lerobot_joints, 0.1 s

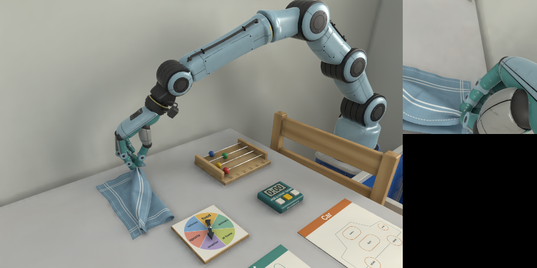R joints -78 41 3 69 -13 33 21, 448 870 811, 0 -3 -100, 41 91 -3, 0, tips 19 55 144, 25 68 149, 5 64 147, -15 63 145, -33 65 130. Camera -239 1174 1267, 71 -55 -45, -61 -79 1
{"j1.pos": -77.7, "j2.pos": 41.0, "j3.pos": 2.7, "j4.pos": 68.8, "j5.pos": -13.1, "j6.pos": 33.2, "j7.pos": 20.6, "grip.pos": 0, "thumb_x.pos": 18.8, "thumb_y.pos": 55.3, "thumb_z.pos": 144.1, "index_x.pos": 24.9, "index_y.pos": 68.0, "index_z.pos": 149.1, "middle_x.pos": 5.2, "middle_y.pos": 64.2, "middle_z.pos": 146.8, "ring_x.pos": -14.9, "ring_y.pos": 62.6, "ring_z.pos": 144.7, "little_x.pos": -33.3, "little_y.pos": 65.3, "little_z.pos": 130.2}

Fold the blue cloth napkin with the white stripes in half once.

{"j1.pos": -76.0, "j2.pos": 46.0, "j3.pos": -0.2, "j4.pos": 61.7, "j5.pos": -0.3, "j6.pos": 38.5, "j7.pos": 0.3, "grip.pos": 0, "thumb_x.pos": 21.3, "thumb_y.pos": 71.4, "thumb_z.pos": 136.0, "index_x.pos": 23.7, "index_y.pos": 52.0, "index_z.pos": 142.6, "middle_x.pos": 4.9, "middle_y.pos": 61.9, "middle_z.pos": 145.6, "ring_x.pos": -14.9, "ring_y.pos": 62.5, "ring_z.pos": 144.7, "little_x.pos": -33.2, "little_y.pos": 64.5, "little_z.pos": 130.2}
